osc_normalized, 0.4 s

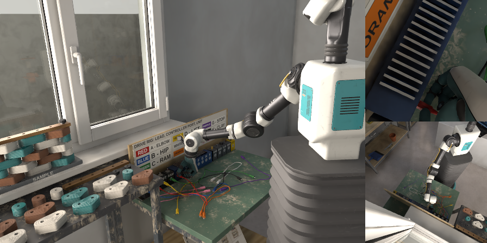R 514 -445 32, 61 31 -73, -53 -53 -67, 0, tips 18 35 106, 19 56 109, 6 45 63, -10 43 56, -22 42 51. Base. Camera 469 944 783, 1 -95 -30, -100 0 -4

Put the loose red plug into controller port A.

[-0.004, 0.005, 0.000, 0.000, 0.000, 0.000, 0.99, -0.019, -0.126, 0.088, -0.027, 0.116, 0.098, 0.000, 0.000, 0.000, 0.000, 0.000, 0.000, 0.000, 0.000, 0.000, 0.000, 0.000, 0.000]
